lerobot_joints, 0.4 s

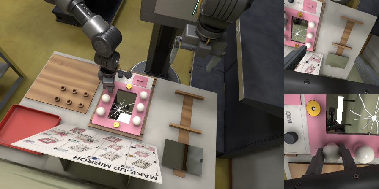R joints 110 29 -125 109 -61 9 65, 503 -236 54, 0 0 -100, 98 21 0, 36. L joints 150 -7 -144 84 -29 65 -172, 525 49 354, 0 0 -100, 0 100 0, 110. Torso joints 655. Base. Camera 899 -81 767, -48 0 -88, -18 98 10
{"right_j1.pos": 110.4, "right_j2.pos": 28.9, "right_j3.pos": -124.7, "right_j4.pos": 109.1, "right_j5.pos": -61.3, "right_j6.pos": 9.3, "right_j7.pos": 65.1, "right_grip.pos": 33, "left_j1.pos": 150.4, "left_j2.pos": -6.7, "left_j3.pos": -144.0, "left_j4.pos": 84.3, "left_j5.pos": -29.3, "left_j6.pos": 64.8, "left_j7.pos": -172.2, "left_grip.pos": 100, "t1.pos": 655.5, "forward.pos": 0.0, "left.pos": 0.0, "turn_left.pos": 0.0}

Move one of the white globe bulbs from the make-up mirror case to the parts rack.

{"right_j1.pos": 111.4, "right_j2.pos": 28.6, "right_j3.pos": -125.6, "right_j4.pos": 109.0, "right_j5.pos": -60.6, "right_j6.pos": 9.7, "right_j7.pos": 65.1, "right_grip.pos": 27, "left_j1.pos": 150.2, "left_j2.pos": -6.8, "left_j3.pos": -144.1, "left_j4.pos": 84.1, "left_j5.pos": -29.3, "left_j6.pos": 64.8, "left_j7.pos": -172.2, "left_grip.pos": 100, "t1.pos": 656.0, "forward.pos": 0.0, "left.pos": 0.0, "turn_left.pos": 0.0}
